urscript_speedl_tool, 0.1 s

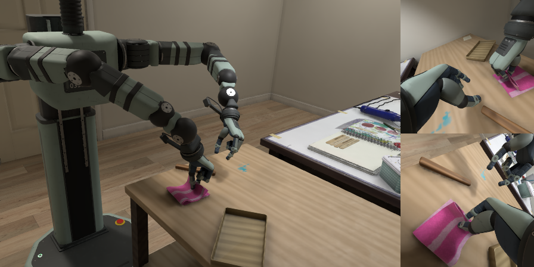R 12 519 824, -17 98 -12, 79 21 58, 0, tips 12 31 105, 14 43 105, 5 37 54, -8 36 48. L 95 456 916, -40 85 -34, -65 0 76, 24, tips 13 -14 104, 13 -65 105, 5 -36 62, -8 -34 56. Camera 544, 2 39 92, 100 -5 0

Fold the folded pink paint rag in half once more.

speedl(in_tool([0.000, 0.000, 0.000, 0.00, 0.00, 0.00]), a=5) # right
rq_move(215) # right
set_thumb([0.000, -0.064, 0.008]) # right
set_index([-0.006, 0.071, 0.006]) # right
set_middle([0.000, 0.000, 0.000]) # right
set_ring([0.000, 0.004, 0.013]) # right
speedl(in_tool([0.000, 0.000, 0.000, 0.00, 0.00, 0.00]), a=5) # left
rq_move(183) # left
set_thumb([-0.003, 0.044, 0.005]) # left
set_index([-0.004, -0.036, 0.004]) # left
set_middle([0.000, -0.005, 0.013]) # left
set_ring([0.000, 0.000, 0.013]) # left
